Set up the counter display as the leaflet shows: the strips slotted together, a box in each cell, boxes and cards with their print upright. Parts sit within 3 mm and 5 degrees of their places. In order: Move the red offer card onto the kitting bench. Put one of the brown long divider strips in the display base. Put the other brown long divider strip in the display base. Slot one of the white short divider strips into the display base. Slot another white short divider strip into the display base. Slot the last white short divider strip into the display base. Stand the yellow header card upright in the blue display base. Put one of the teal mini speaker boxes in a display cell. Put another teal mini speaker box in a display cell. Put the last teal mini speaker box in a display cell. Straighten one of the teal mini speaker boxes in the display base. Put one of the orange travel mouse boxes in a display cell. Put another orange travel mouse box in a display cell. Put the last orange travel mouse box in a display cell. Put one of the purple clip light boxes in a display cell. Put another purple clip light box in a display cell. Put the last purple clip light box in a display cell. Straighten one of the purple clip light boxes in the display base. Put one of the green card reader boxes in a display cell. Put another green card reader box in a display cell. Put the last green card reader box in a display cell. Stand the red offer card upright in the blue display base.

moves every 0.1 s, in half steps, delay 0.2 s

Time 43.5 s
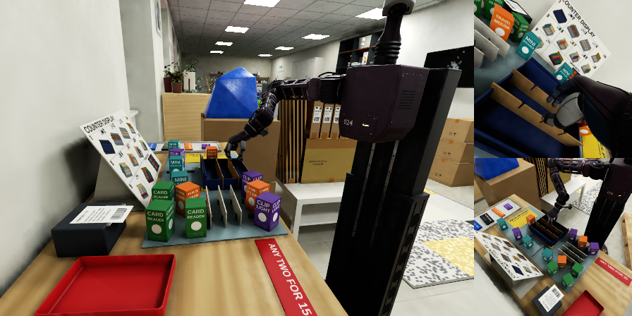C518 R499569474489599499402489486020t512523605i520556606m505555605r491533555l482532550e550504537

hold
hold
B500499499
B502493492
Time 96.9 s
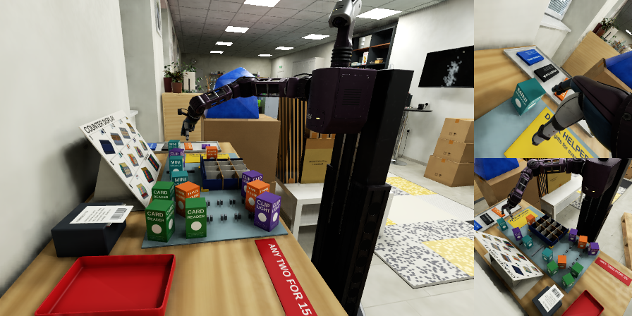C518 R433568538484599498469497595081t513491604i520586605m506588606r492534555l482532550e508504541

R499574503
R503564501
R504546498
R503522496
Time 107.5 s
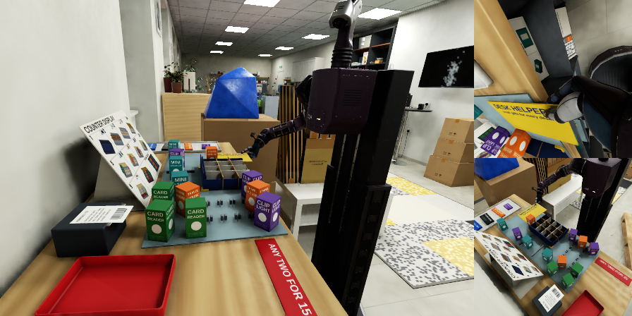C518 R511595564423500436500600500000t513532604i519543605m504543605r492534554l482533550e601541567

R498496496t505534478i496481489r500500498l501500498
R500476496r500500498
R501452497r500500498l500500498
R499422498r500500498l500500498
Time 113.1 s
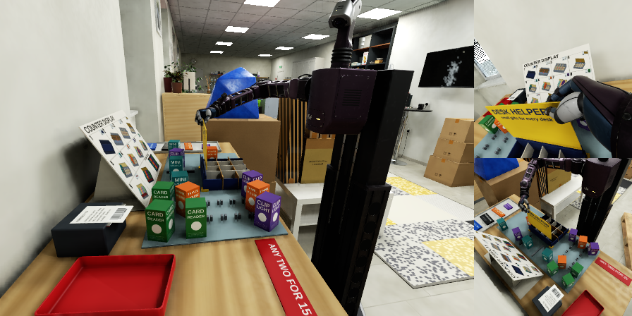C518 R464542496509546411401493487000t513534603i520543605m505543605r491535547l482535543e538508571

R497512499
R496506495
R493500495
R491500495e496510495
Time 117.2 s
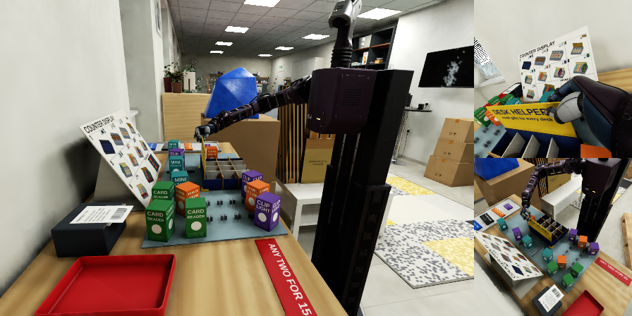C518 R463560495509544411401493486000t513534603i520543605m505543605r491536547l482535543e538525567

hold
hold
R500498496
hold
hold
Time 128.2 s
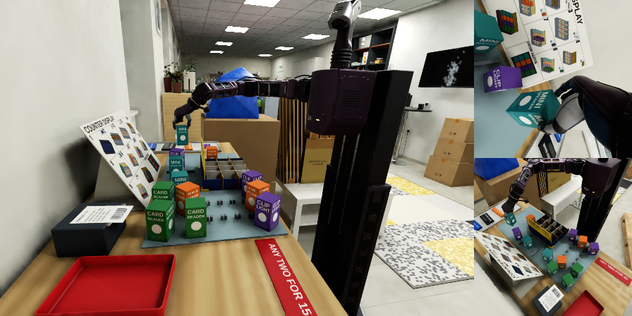C518 R437547514479591536413500450031t513509604i513568605m505538553r492535547l482535543e517501554

R551448428500458500500
R551456428502458499500e504478503
R551460428500460500500e498478496
R550468429499460498500
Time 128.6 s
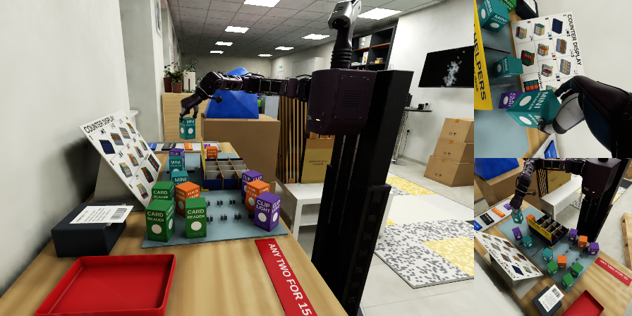C518 R448537499470591529432501427031t513509604i513568605m505538553r492535547l482535542e519497556

R550472429499460498500
R550478429499460498500
R551482428500460500500
R551488431500460500500
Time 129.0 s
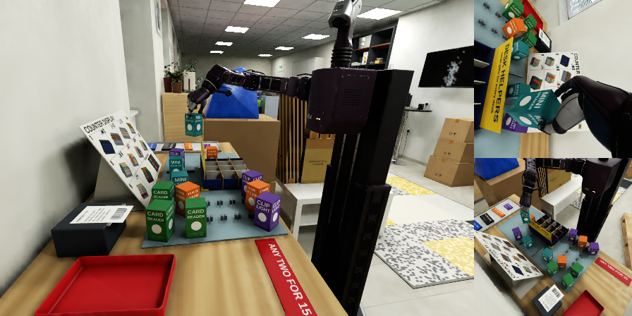C518 R459531483463591517459501409031t513509604i513568605m505538553r492535547l482535542e518495554

R551494431500460500500
R550496429499460498500e484492477
R550498429499460498500
R551498431500460500500
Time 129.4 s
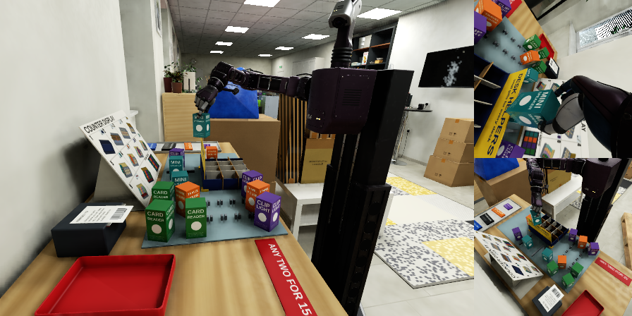C518 R468530470460591508484501401031t513509604i513568605m505538553r492535547l482535542e514494550

R550500433500462500500
R544510440500466500500
R537524448500470500500
R523544469500482500500
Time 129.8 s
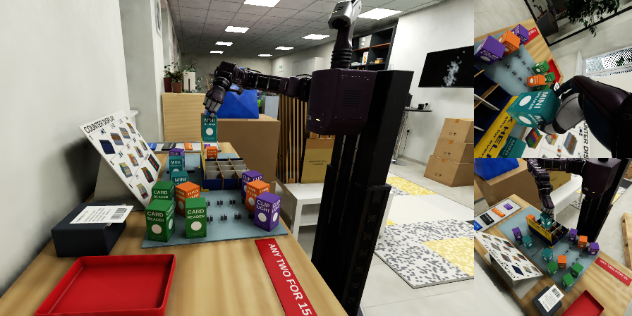C518 R478530456459591497511501401031t513509604i513568605m505538553r492535547l482535542e510494543

R510562488
R504568498
R502570499e498528501
R504568498500500500500
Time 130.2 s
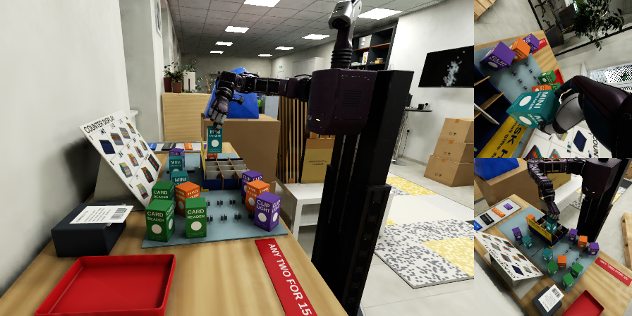C518 R481542452460591493519501402031t513509604i513568605m505538553r492535547l482535542e508501541

R504566498
R504558498
R502544499
R502524499
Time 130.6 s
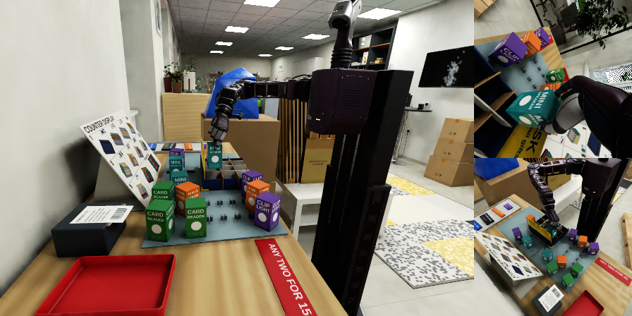C518 R481556452460591493519501402031t513509604i513568605m505538553r492535547l482535542e508507541

hold
hold
hold
R504498498
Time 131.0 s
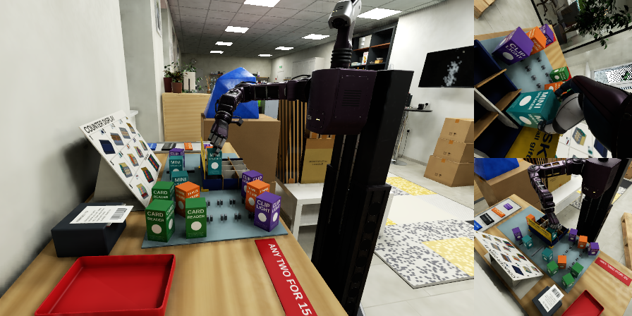C518 R481560452460591493519501402031t513509604i513568605m505538553r492535547l482535542e508509541

R505500497
R505504497498502501500
R504508498
R502510499500500500500
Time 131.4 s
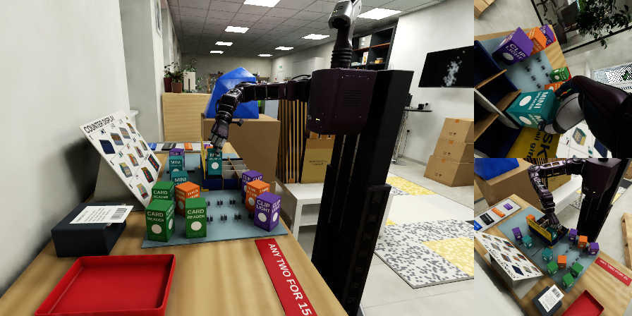C518 R481560452460591493519501402031t513509604i513568605m505538553r492535547l482535542e509509541

R502510499
R503510496
R503510496
R504510498
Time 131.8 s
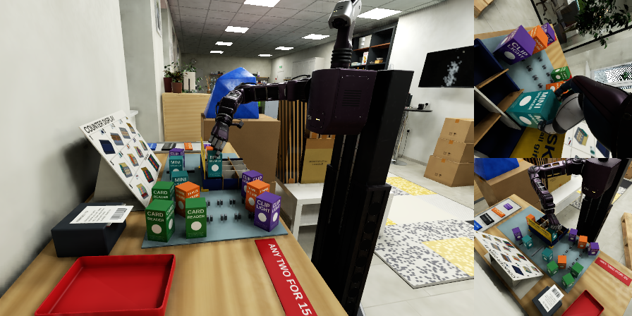C518 R481562452460591493519501402031t513509604i513568605m505538553r492535547l482535542e509511541

R502510499
R502510499
R502510499
R502510499
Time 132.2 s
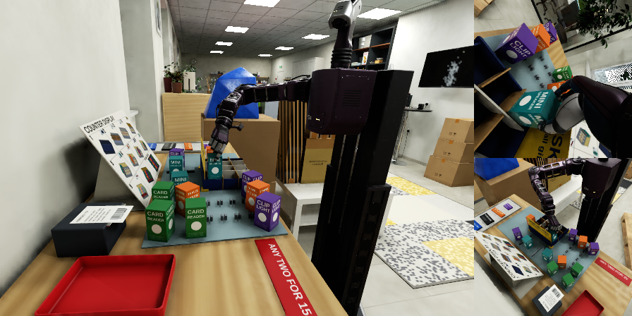C518 R481565452460591493519501402031t513509604i513568605m505538553r492535547l482535542e509512540

R502510499
R504510498
R504510498
R504510498
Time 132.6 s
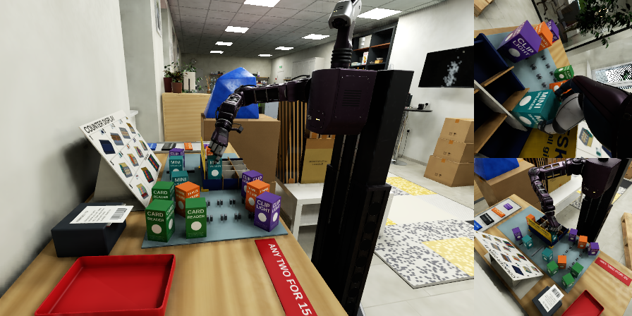C518 R481567452460591493519501402031t513509604i513568605m505538553r492535547l482535542e509513540

R502510499
R502510499
R502510499t502516498r499501500
R502510499
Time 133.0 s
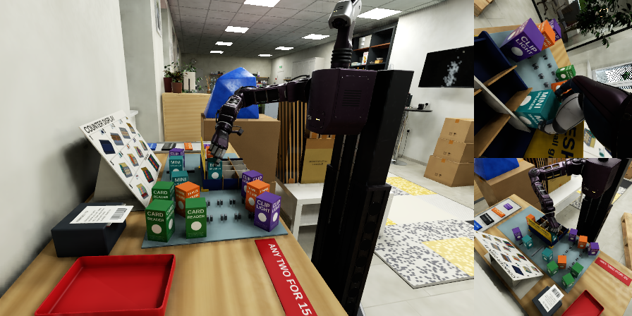C518 R481570452460591493519501402031t513509604i513568605m505538553r492535547l482535542e509515540

R502510499
R504510498
R504510498
R503508496
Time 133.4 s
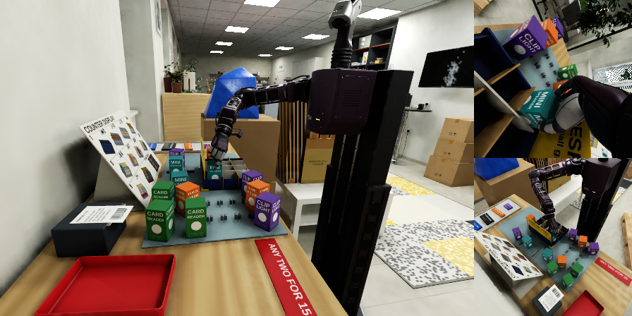C518 R481572452460591493518501402031t514509604i513568605m505538553r491536547l482535542e509516540

hold
hold
R502500499t500514499i500485498
Rt500506500i500493500
Rt500499500i500501500
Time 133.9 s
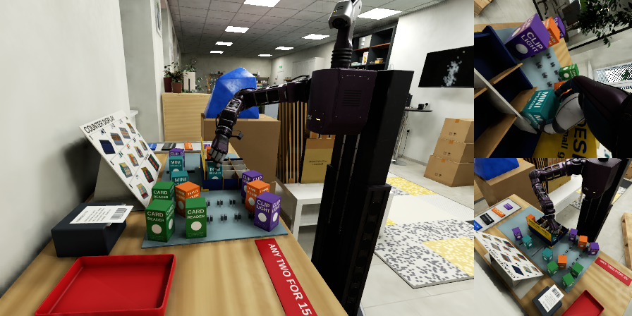C518 R481574452460591493518501402031t514509604i513568605m505538553r491536547l482535542e509517540

Rt500498500i501503500
Rt501497500
Rt500498500
Rt500499500
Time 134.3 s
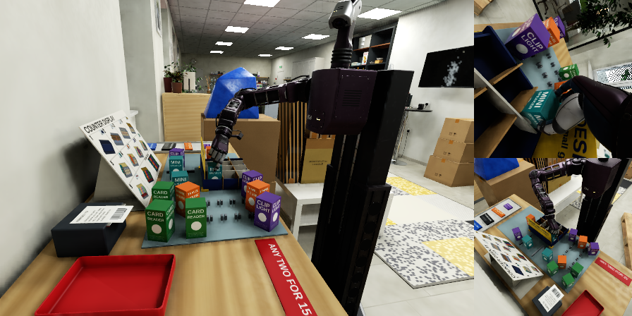C518 R481574452460591493519501402036t514506605i513571605m505538553r491536547l482535542e509517540

hold
R502498499
hold
R501496497
R503482496
R503460496t500499500i500501500
R500454487497510495500i500502500m500499504r500499504l500499503
R498462472492522488500t499499500i500503500m500499506r500499503
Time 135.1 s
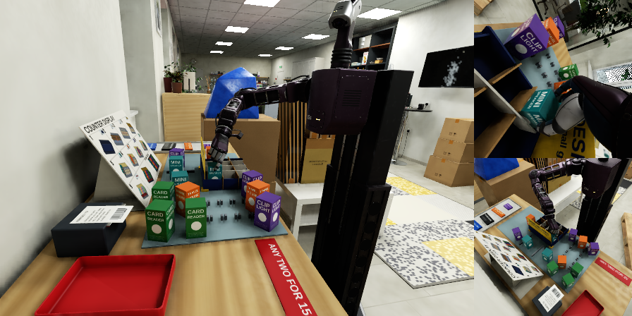C518 R481571452460591493519501402036t514505605i513571605m505538553r491536547l482535542e509515540

R496476460489530483500m500499506r500499506l501499505
R496490455489532481500t499499500i499502500m500500505r500500503l501499502
R496496455489532481500r500500503l500500501
R497498457489532481500t500499500i500502500m500500502l500500501
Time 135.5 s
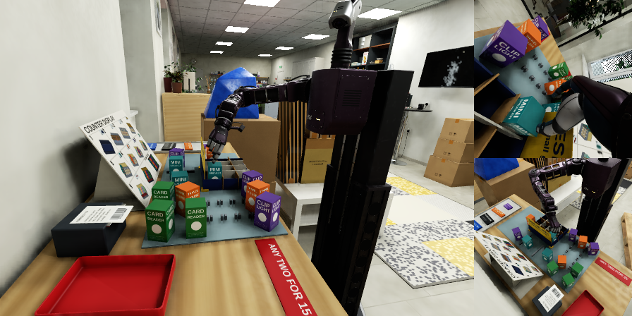C518 R480564446467594494502494400038t513504605i513574605m505536559r491534552l482533547e507516535

R495498458489534481500t500499500i500501500r500500502e491512469
R494496461489534481500t500498500i500501500m500500501e493514468
R490498465489532481500i500501500l500500501
R487498469489532483500r500499501l500500501
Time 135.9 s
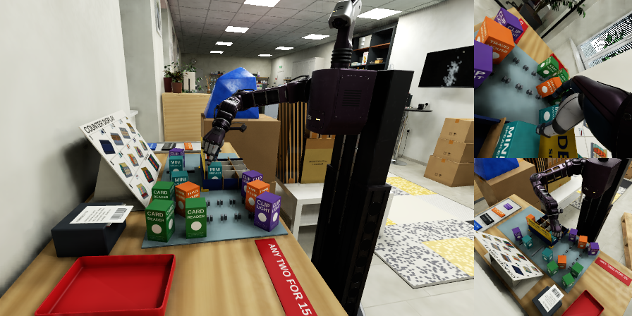C518 R479564437480598492477487404040t513503605i513576605m505536562r491535554l482533548e505519528

R482498473489532483500i500501500l500500501
R479496475487532482500i500501500
R477498480487534482500l501500501
R475498486489534483500
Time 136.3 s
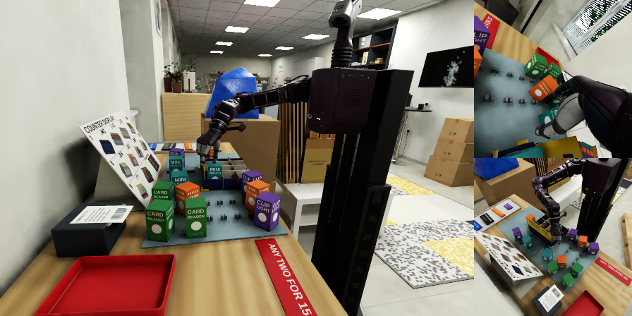C518 R476564431491599488453485413043t513501605i513577605m505536562r491534555l482533549e504523522

R470498488489532483500
R465498493489532481500
R463498498489532481500
R461498502489534483500
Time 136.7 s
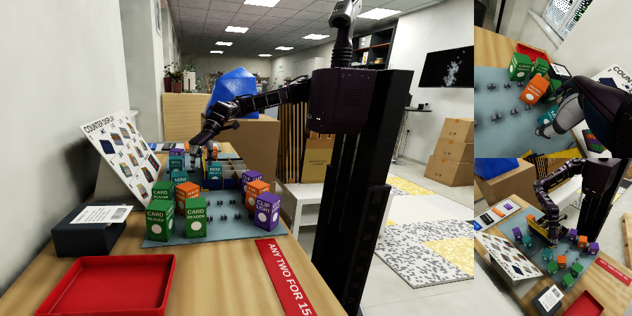C518 R470563428501598480431486429043t513501605i513577605m505536562r491534556l482533550e504526518

R461500502489534483500
R458498501489532481500
R461498502489532483500
R463500502490530485500e497498486
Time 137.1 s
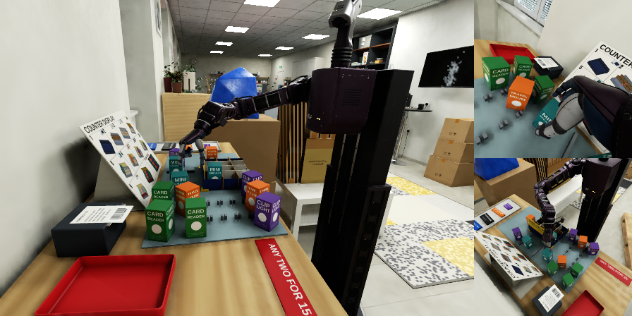C518 R462563428509595471415492449043t513501605i513577605m505536562r491534556l482533550e504527515

R472508502492524488500e499500489
R483516502494516492500
R493516499
hold
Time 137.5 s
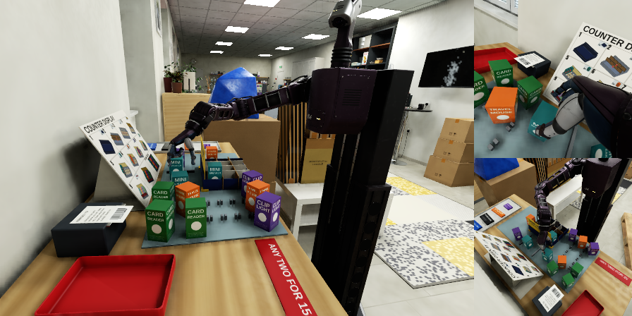C518 R454565428513591462405500467043t513501605i513577605m505536562r491534556l482533550e504528512

hold
hold
R504516498500502500500
R503530501
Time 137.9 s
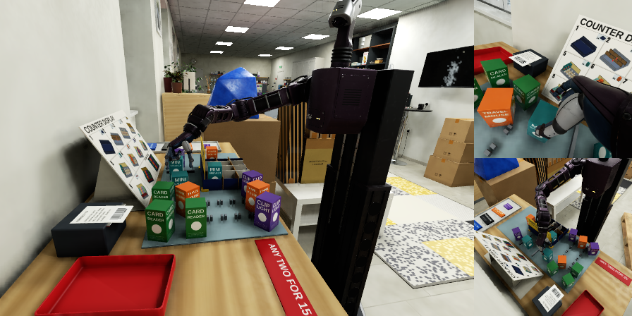C518 R453566428513591461405500468043t513501605i513577605m505536562r491534556l482533550e504528512

R504534500
R502528499
R502516499
hold
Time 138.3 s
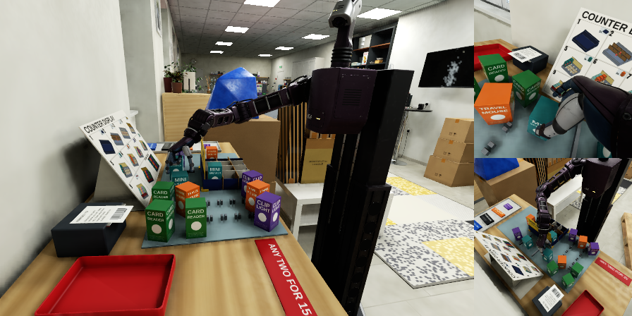C518 R453572428513591461405500469043t513501605i513577605m505536562r491534556l482533550e506532511

hold
R504498498t500504500i500496500
hold
Rt500504500i500496500
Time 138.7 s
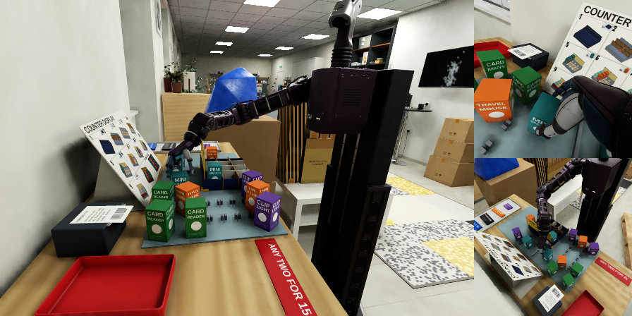C518 R453573428513591461405500469042t513502605i513576606m505536562r491534556l482533550e506532511

Rt500504500i500496500
Ri500496500
Rt500503500i500496500
Rt500503500i500501500
Rt500499500i500500499
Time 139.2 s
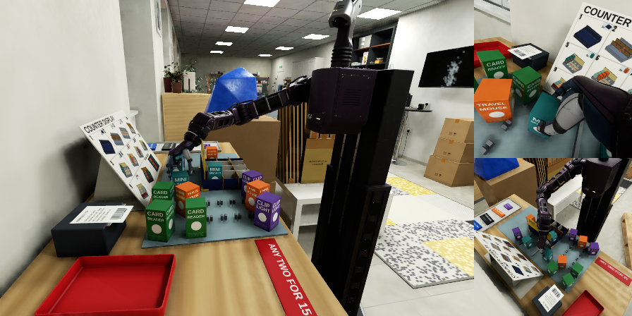C518 R453573428513591461405500469034t513507605i513571605m505536562r491534556l482533550e506532511

Rt500504500i500493500m500500499r500500499
Rt500511499i501487499m500500497r500500498l500500498
Rt500515499i501485499r500500497
Rt501515498m500500497
